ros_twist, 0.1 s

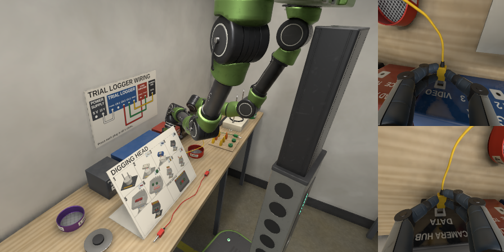R 594 -198 62, 8 13 -99, -38 92 9, 8, tips 0 -12 143, 12 12 146, -12 13 147. L 546 50 62, 13 -13 -98, -19 97 -15, 9, tips 0 14 144, 12 -12 146, -12 -12 146. Base. Camera -225 757 766, 58 -66 -47, -74 -67 4

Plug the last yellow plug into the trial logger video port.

right_twist: {linear: {x: 0.026, y: 0.007, z: -0.001}, angular: {x: 0.00, y: 0.00, z: 0.00}}
right_gripper: {position: 0.000}
right_thumb: {thumb_x: 0.000, thumb_y: 0.000, thumb_z: 0.000}
right_index: {index_x: 0.000, index_y: 0.000, index_z: 0.000}
right_middle: {middle_x: 0.000, middle_y: 0.000, middle_z: 0.000}
left_twist: {linear: {x: 0.026, y: 0.008, z: -0.001}, angular: {x: 0.00, y: 0.00, z: 0.00}}
left_gripper: {position: 0.000}
left_thumb: {thumb_x: 0.000, thumb_y: 0.000, thumb_z: 0.000}
left_index: {index_x: 0.000, index_y: 0.000, index_z: 0.000}
left_middle: {middle_x: 0.000, middle_y: 0.000, middle_z: 0.000}
cmd_vel: {linear: {x: 0.000, y: 0.000}, angular: {z: 0.00}}
